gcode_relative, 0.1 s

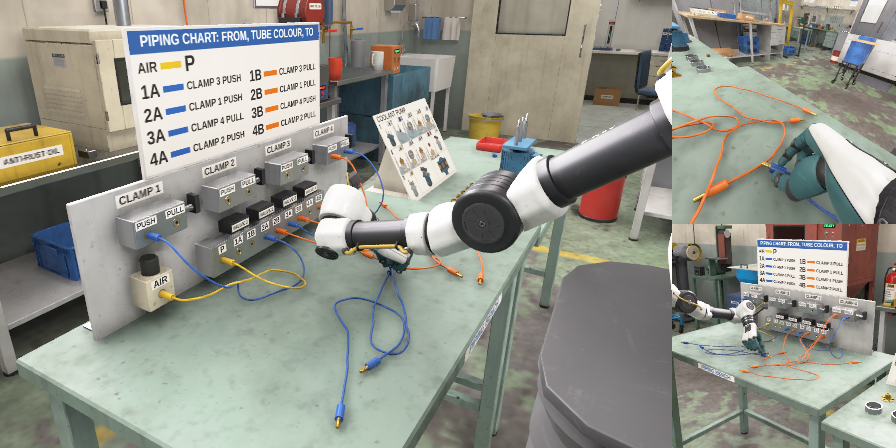R 506 -449 26, 21 -42 -88, -90 -44 0, 2, tips 17 35 124, 16 59 125, 7 45 66, -10 42 59, -22 41 53. Base. Camera 135 482 528, 44 -81 -38, -88 -48 1

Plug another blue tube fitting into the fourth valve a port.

G91 G1 X0.4 Y-0.1 Z-0.1 A0.0 B0.0 C0.0 S1.5
